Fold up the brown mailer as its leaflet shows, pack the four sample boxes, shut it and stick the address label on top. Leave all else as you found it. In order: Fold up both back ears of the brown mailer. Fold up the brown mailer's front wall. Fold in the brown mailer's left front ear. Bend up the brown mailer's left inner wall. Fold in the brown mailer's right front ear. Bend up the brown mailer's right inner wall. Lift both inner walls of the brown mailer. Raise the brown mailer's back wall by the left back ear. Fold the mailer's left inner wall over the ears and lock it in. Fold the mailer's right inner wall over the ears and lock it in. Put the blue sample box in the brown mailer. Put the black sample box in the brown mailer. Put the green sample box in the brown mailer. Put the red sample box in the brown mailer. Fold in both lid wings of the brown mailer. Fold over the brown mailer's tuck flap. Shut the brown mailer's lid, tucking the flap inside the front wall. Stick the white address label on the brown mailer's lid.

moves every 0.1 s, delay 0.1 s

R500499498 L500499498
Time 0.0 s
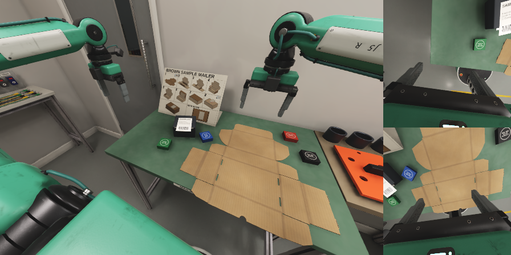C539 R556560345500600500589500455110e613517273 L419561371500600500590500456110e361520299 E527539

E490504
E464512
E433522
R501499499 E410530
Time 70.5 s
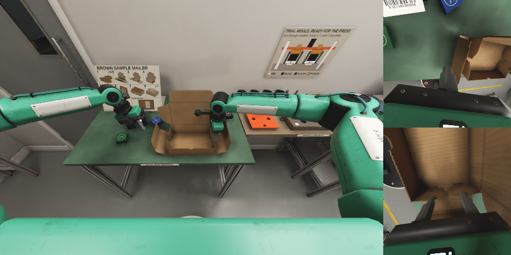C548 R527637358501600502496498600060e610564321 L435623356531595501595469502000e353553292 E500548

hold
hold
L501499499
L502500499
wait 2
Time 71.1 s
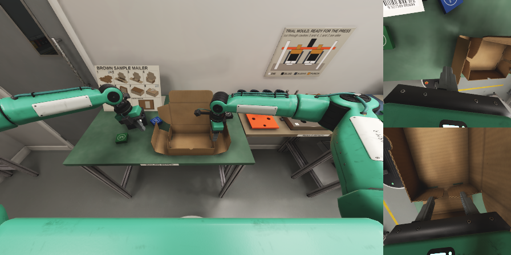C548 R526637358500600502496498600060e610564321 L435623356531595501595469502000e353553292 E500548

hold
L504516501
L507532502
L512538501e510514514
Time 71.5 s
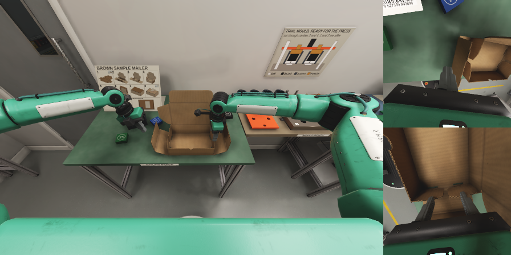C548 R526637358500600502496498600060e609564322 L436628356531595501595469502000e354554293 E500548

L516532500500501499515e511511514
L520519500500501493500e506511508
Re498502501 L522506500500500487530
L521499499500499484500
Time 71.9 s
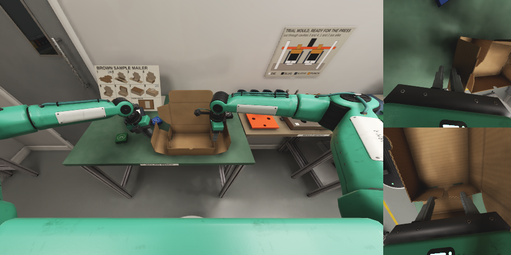C548 R526637358500600502496498600060e609563321 L443639357537593500593463501025e357559297 E500548

L521497499500500483510
L522498499500500483500
L524497500501500484505
L526497500501500487500
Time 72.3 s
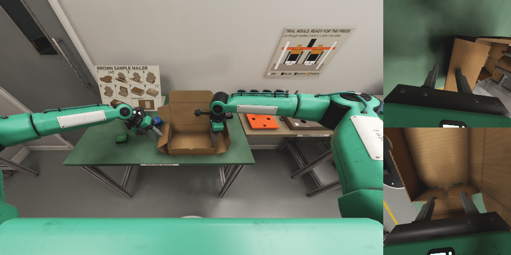C548 R526638358500600502496498600060e609563322 L450639357556583501583444501040e356565295 E500548

L528496500500500491500
L530495500499500493500
L529495500500500496500
L519499499500500502500
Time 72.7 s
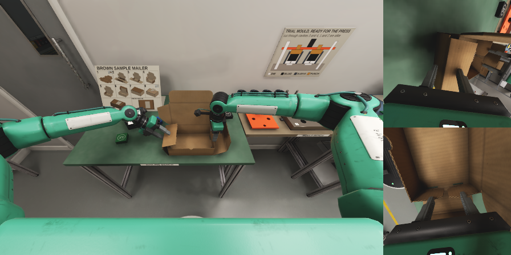C548 R526638358500600502496498600060e609563322 L463637357568573501573432501045e358571297 E500548

L510502499500500509496
L505504499500500512500
L503504500500500513497e514481517
L502504500500500512500
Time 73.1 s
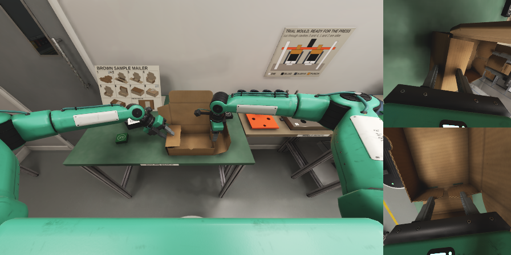C548 R526638358500600502496498600060e609563322 L467638357559581501581441501039e363568303 E500548

L501504500500500511496
L501505499500500511500
L501505499500500511497
L501505500503500512500
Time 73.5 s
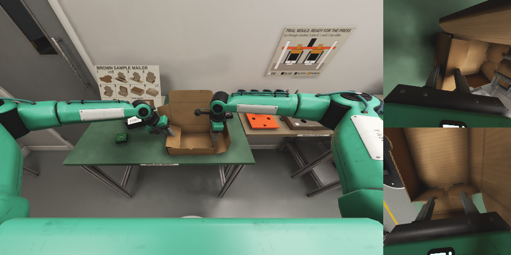C548 R526637358500600502496498600060e609563322 L467639357545589502589455501032e368561308 E500548

L500505502507500513500
L500505503509499514500
L500505503510499514500
L499506503510499514497
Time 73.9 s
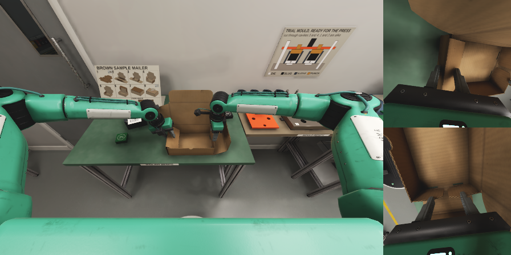C548 R526637358500600502496498600060e609563322 L467641358527596511596473499032e374556313 E500548

L498507503509498513500
L498507504509497513500
L498507504510497513495e521494513
L498506503510498509500e515496509
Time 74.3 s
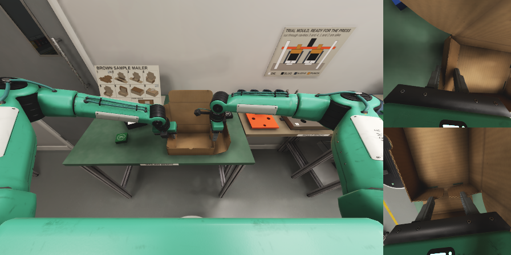C548 R526637358500600502496498600060e609563322 L467643359509597525600491499025e381552318 E500548

L496507503509498505496e508501505
L495508503509499504500
L495510504510499503489
L494511505511499502500
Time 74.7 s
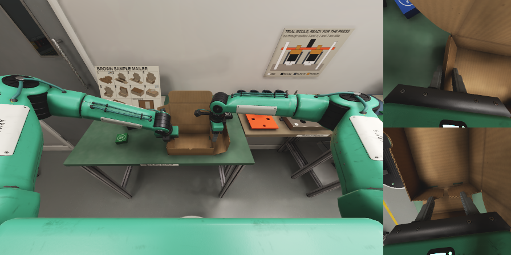C548 R526638358500600502496498600061e609563322 L466645360501592538600499501019e385552321 E500548

L495511506512499501491
L495510505508499501493
L497509504503500500494
L498508503500500500495
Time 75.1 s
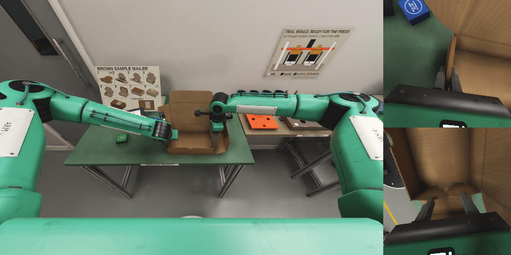C548 R526638359500600502496498600061e609563322 L465646362499586551600500501009e385555322 E500548

L498509503500499500504
L497510503
L496512503
L496509501
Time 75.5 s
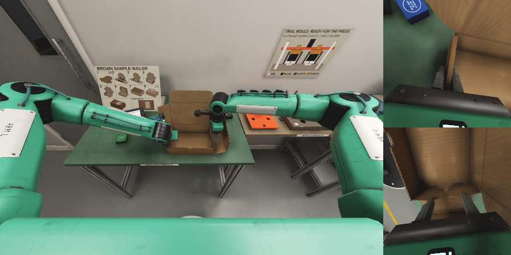C548 R526638358500600502496498600061e609563322 L464649362500586551600500501013e385556321 E500548

L496509500e502503501
L497511499
L497512499
L497514499
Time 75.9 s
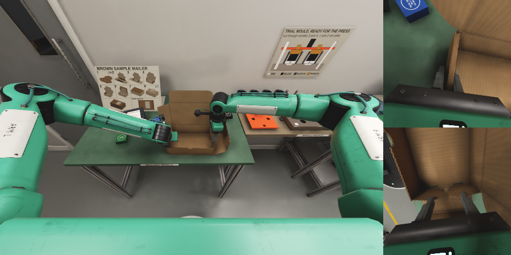C548 R526638358500600502496498600061e609563322 L464651362500586551600499501013e385557321 E500548

L498516500500500501504
L498516500500500501500
L499518500
L498518501
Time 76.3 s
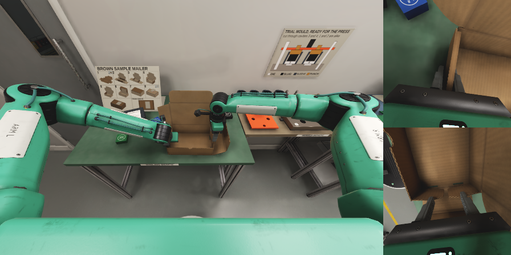C548 R526638359500600502496498600060e609563322 L464652362500588548600500501017e386558322 E500548

L499519502
L498519502
L498517502504500501496
L497512502
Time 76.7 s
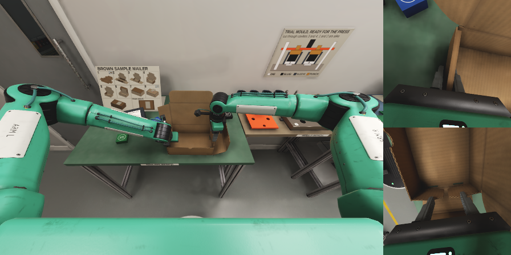C548 R526638359500600502496498600060e609564323 L465653362500589547600499501014e386558323 E500548

L496507503
L496506503
hold
L498507502
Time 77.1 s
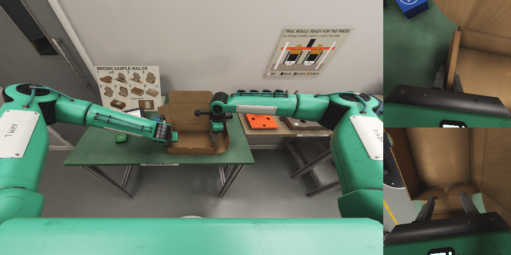C548 R526638359500600502496498600060e609563322 L464652362500588547600500501013e385558322 E500548

hold
R501506498
R501497498499502500500
R500486498499506501494
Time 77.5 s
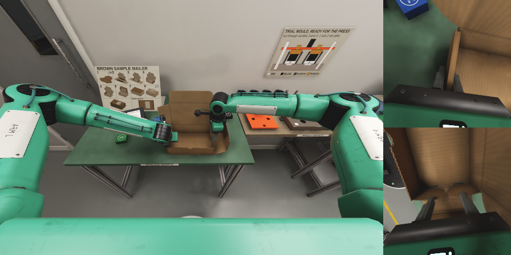C548 R526638358500600501496499600061e609563322 L464652362499588548600500501013e385558322 E500548

R499479498498512502500 L498508501503499500500
R499479499497516502494
R501483499497518503500
R503484499497519503495
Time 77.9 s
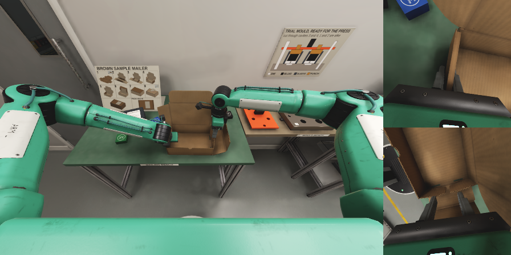C548 R526630358498600498514502599049e610561321 L464652362499587549600500502013e385558321 E500548

R506485499497519503500
R508486499497519503494
R510488499497519503500e511495493
R512491499496519503495 Le503503502
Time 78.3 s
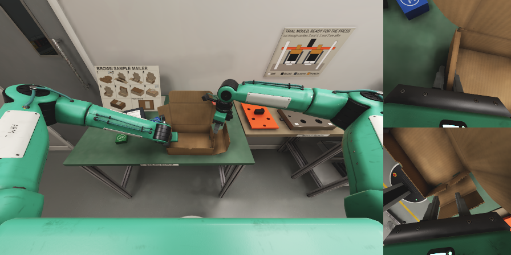C548 R529624357492600496541507591038e615560318 L464652362499587549600500502013e385558321 E500548

R514493500497519503500
R515496500497519503495
R515497500497519503500
R515498500497519503494
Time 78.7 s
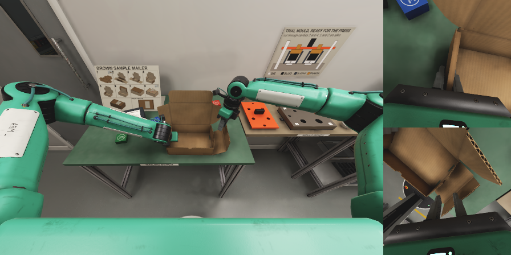C548 R535621357486599494564514575028e621558314 L464652362499587549600500502013e386557322 E500548

R515499500497519503500
R514499499496518503495
R515500500496518503500
R515500500497519503494e512499488
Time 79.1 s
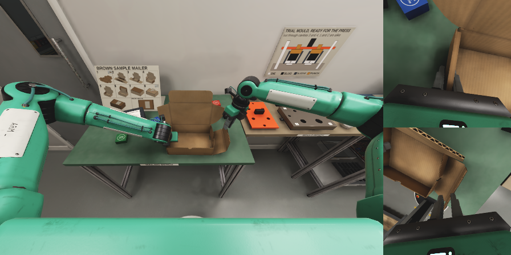C548 R542621357480598494581520554017e627560308 L464652362499587549600500502013e386557322 E500548

R515501500497519503500
R514502500497519503497
R514504501497519503500
R514505501497519502495
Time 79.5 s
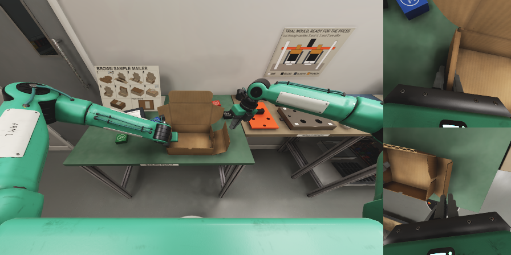C548 R548622357474596496592526528005e633560302 L464652362499587549600500502013e386557322 E500548

R514506501497519502500
R512506501497517503500
R507504500498511502500
hold
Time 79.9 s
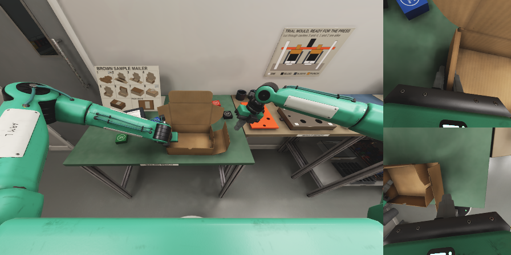C548 R554624358470595499595531503000e638562297 L464652362499587549600500502013e386557322 E500548

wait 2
R499500500
hold
R499500500
hold
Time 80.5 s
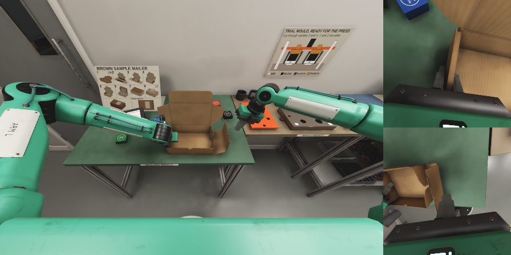C548 R554625358469595500595531501000e638562296 L464652362499587549600500502013e386557322 E500548

hold
R497516499500502500500
R494532498500503500500e496511504
R489538498e493511508
R484532500501501501515e491512510
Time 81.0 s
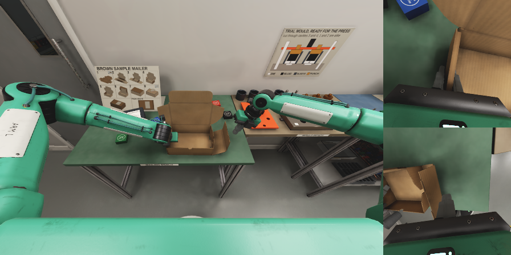C548 R553634357469595500595531499000e638565296 L464652362499587549600500502013e386557322 E500548

R480519500501500507500
R478506500500500513524
R479499500500500516500
R479498500500500517510
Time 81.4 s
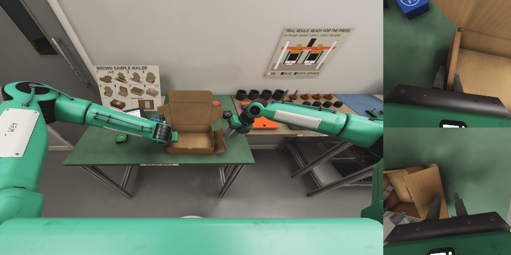C548 R546640357461592501592539499030e636570298 L464652362499587549600500502013e386557322 E500548

R477498500500500517500
R475497500500500516505
R474497500501500513500
R472497500501500509500
